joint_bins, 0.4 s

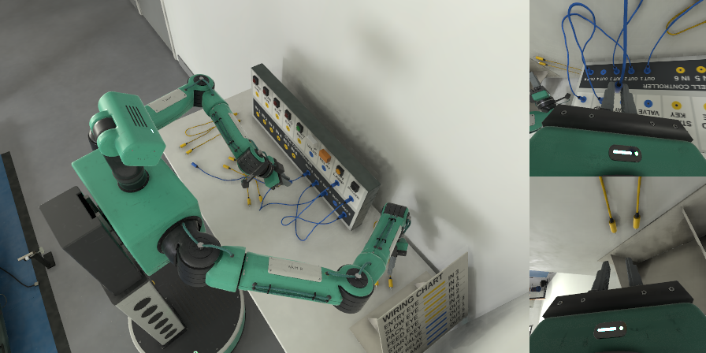R joints 78 50 -97 66 72 -108 154, 584 -554 906, -47 -43 -77, 67 -74 0, 30. L joints 82 14 -95 115 41 -76 78, 528 -104 1001, 56 -31 -77, 48 88 0, 12. Torso joints 684. Base. Camera -26 -627 2127, 37 43 -82, 77 -64 0

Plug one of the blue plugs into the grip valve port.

127 127 128 127 128 129 128 69 128 133 135 117 130 106 150 0 131 128 128 128
